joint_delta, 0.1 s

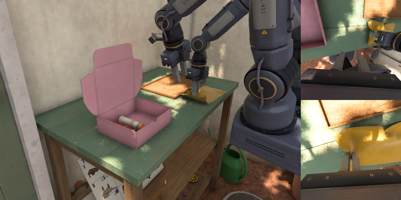R joints -60 58 -37 99 24 43 17, 407 47 43, 0 3 -100, -1 -100 -3, 6. L joints 2 6 -7 117 3 57 -8, 359 220 176, 2 -37 -93, 5 -93 37, 33. Torso joints 530. Base. Camera -128 836 427, 66 -63 -41, -69 -73 0

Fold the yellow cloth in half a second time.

R520453507526499491464501 B500500500
